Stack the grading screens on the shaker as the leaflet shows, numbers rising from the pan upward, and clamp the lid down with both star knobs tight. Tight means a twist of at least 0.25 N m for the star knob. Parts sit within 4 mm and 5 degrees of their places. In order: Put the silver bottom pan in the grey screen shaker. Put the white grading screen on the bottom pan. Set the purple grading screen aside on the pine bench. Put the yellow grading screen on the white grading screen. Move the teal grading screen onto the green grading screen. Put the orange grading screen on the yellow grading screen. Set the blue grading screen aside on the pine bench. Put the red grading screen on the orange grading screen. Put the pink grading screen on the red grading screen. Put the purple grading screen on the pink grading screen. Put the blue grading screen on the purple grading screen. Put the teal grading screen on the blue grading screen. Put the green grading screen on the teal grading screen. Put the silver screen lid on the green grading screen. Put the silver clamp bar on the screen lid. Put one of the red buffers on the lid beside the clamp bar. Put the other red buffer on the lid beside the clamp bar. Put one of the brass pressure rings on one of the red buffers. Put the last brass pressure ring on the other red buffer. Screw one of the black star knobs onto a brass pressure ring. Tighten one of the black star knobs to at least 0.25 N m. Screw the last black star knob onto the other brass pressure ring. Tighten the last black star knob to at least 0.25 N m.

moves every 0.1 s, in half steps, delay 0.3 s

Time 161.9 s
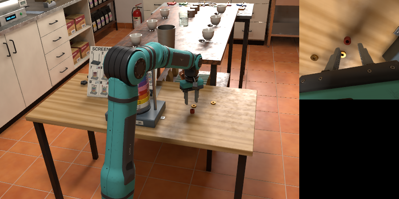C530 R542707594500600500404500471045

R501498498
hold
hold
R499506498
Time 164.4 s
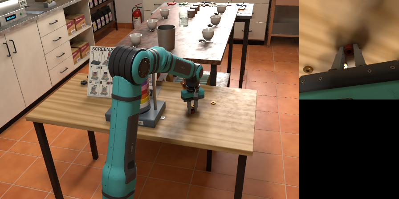C530 R543719593500600500404500472023

R492428498
R482394497
R468364495
R454344493
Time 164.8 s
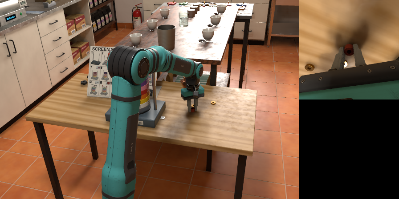C530 R542714593500600500404500472023

R445332494
R440330493
R438330492
R433330493
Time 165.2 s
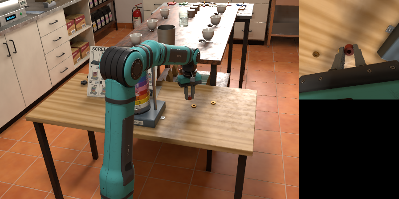C530 R536692593500600500404500471023

R431330492
R431330492
R431330492
R433332493
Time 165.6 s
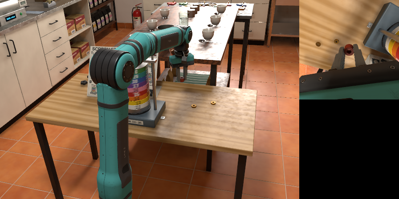C530 R526665592500600500404500471023

R433336493500498500500
R427354493
R416380494
R411418492
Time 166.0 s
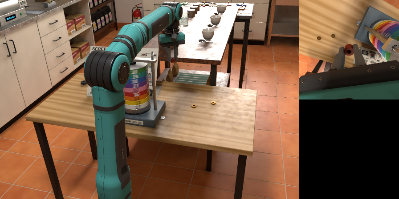C530 R515638591500600500404500471023

R407456488499502502500
R420486488
R439502488
R463506491
